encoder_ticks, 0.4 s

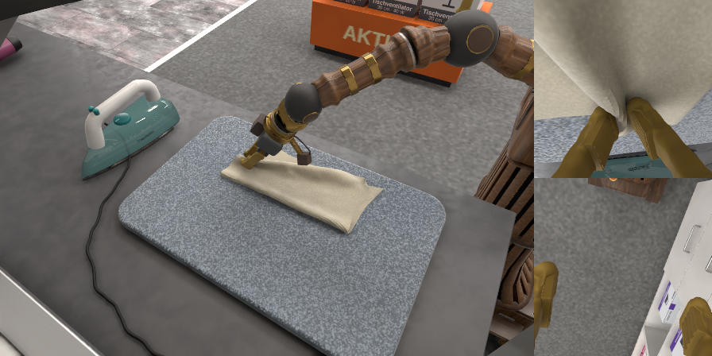R joints 154 1 57 87 -23 -80 59, 364 24 1151, 0 0 -100, 0 100 0, 100. L joints 117 18 -38 53 53 -39 -43, 641 587 952, 53 17 -83, -31 95 0, 11. Torso joints 337. Camera 281 1039 1532, 38 -55 -75, -84 -54 -3
3805,2065,2699,3041,1781,1139,2714,100,3379,2258,1615,2649,2652,1601,1563,11,337

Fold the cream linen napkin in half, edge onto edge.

3805,2065,2699,3041,1781,1139,2714,100,3374,2257,1611,2642,2650,1598,1575,6,337
